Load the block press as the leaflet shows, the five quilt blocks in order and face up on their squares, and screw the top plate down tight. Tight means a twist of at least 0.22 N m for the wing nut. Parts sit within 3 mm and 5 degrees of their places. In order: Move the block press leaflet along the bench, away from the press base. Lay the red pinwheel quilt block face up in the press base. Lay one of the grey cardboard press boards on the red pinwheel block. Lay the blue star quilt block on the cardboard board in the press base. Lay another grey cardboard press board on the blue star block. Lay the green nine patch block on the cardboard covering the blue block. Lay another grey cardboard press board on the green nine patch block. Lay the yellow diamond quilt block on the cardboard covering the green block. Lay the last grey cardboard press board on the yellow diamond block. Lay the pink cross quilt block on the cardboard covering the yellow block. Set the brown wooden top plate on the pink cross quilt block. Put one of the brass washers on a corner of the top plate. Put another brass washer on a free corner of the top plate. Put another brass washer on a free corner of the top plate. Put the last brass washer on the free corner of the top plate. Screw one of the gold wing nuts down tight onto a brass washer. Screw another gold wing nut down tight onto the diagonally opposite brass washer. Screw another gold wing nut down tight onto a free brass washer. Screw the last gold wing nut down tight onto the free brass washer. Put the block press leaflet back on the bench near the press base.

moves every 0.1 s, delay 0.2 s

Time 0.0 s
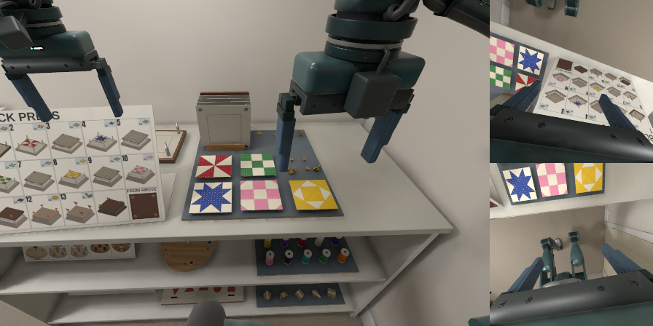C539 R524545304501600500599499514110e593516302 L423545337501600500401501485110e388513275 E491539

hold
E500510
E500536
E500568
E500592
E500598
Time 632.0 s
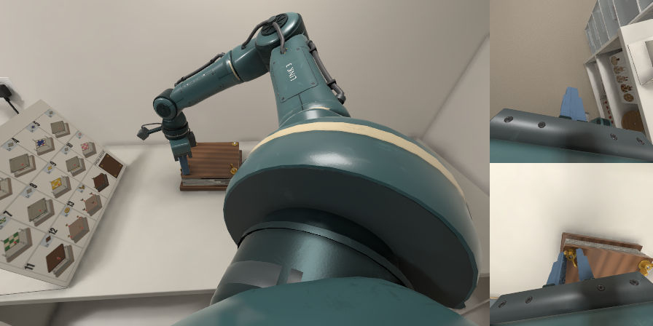C539 R449612374500600501461499592017e514521356 L379582214467593516543500590000e405536130 E436540

R500500501
hold
R500500501500512500500
R500500501500533500500
R500500501500548500500
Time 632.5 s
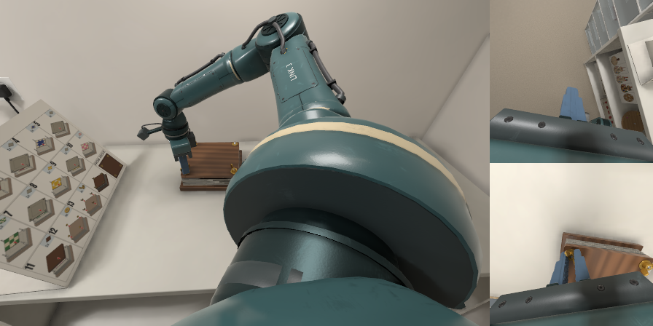C539 R449612374500600501461500592013e514521356 L379582214467593516543500590000e405536130 E436540

R500500500500553500500
R500500500500553500500
R500500500500553500500
R500500500500553500500
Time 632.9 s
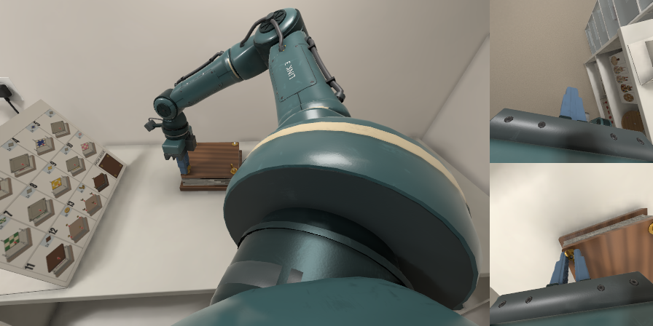C539 R450612374500600500521500598013e513519356 L379582214467593516543500590000e405536130 E436540

R500500500500553500500
R500500500500553500500e491490496
R500500500500553500500
R500500500500553500500
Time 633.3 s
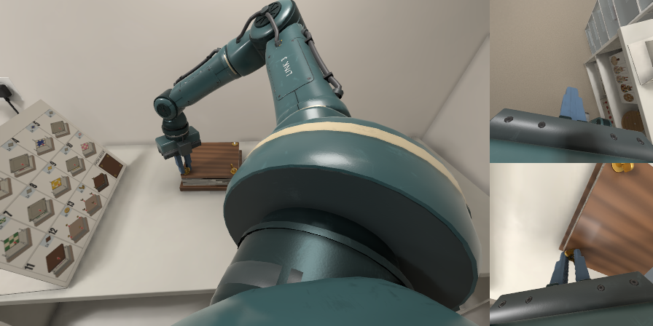C539 R451612374501600500584500554013e511516355 L379582214467593516543500590000e405536130 E436540

R500500500500553500500
R500500500500553500500
R499500500500553500500
R499500500500553500500e487489494
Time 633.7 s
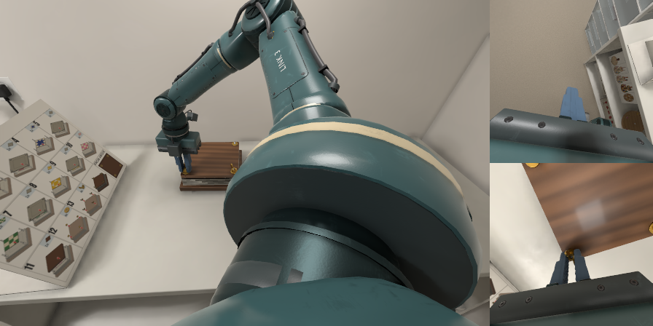C539 R452612374500600500598500479013e508512353 L378581214466593516543500590000e405536130 E436540

R499500500500552500500
R499500500500540500500
R499500500500520500500
R499500500500506500528
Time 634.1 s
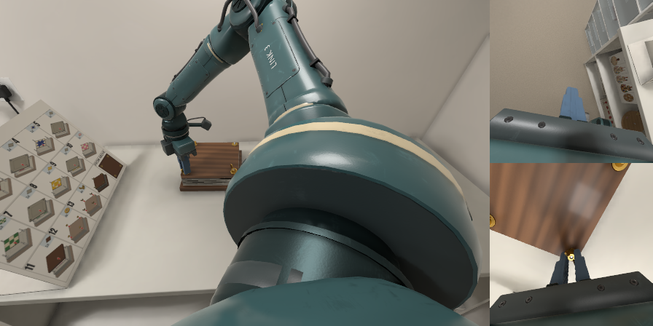C539 R452612373500600499554499416013e503508350 L378582214466593516543500590000e405536130 E436540

hold
hold
R500501500500499500500
hold
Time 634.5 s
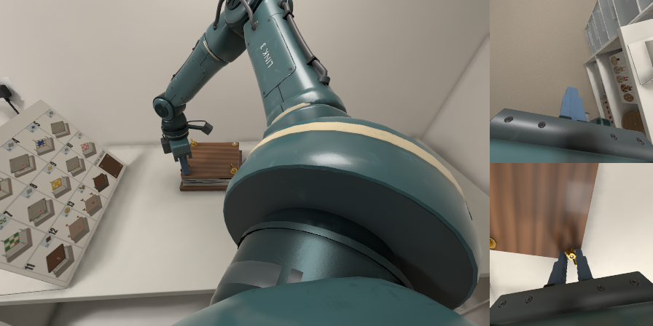C539 R451612372500600499538499407022e501507350 L379582214467593516543500590000e405536130 E436540

hold
R500500500500488500500
R500500500500467500500e507505504
R501500500500453500500
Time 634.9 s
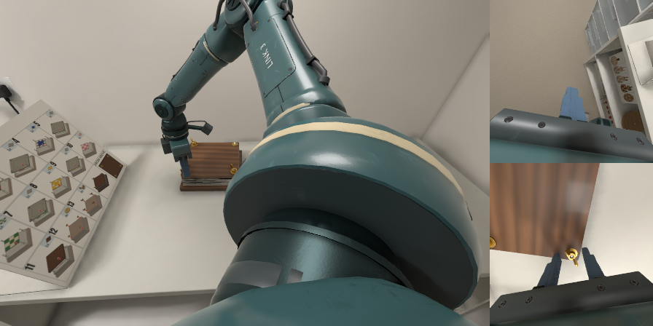C539 R451612372500600499538499408041e501507350 L379582214467593516543500590000e405536130 E436540

R500500500500448500500
R500500500500447500500
R500500501500447500500
R500500500500448500500
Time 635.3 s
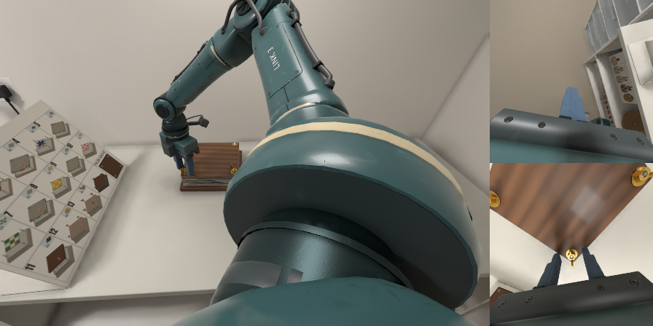C539 R451612373500600499584499446041e506511352 L378582214466593516543500590000e405536130 E436540

R500500500500448500500
R500500499500447500500
R500500500500447500500
R501500500500447500500
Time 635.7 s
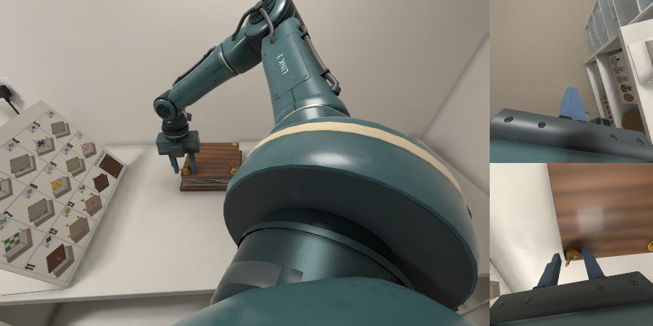C539 R451612374501600500598499521041e510515354 L379582214467593516543500590000e405536130 E436540

R500500500500448500500
R500500499500447499500
R500500500500447500500
R500500500500447500500
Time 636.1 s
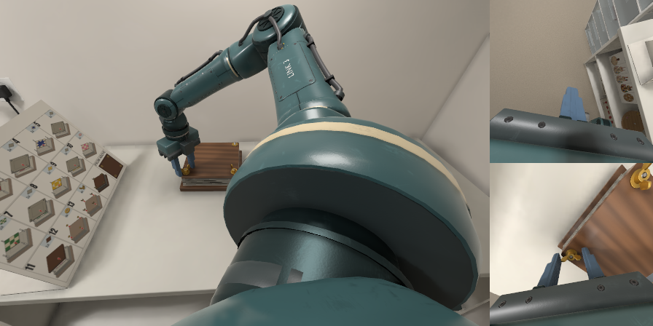C539 R450612374500600500554499584041e513519355 L378582214467593516543500590000e405536130 E436540

R500500500500448500500
R500500500500459500500
R500500501500480500500
hold
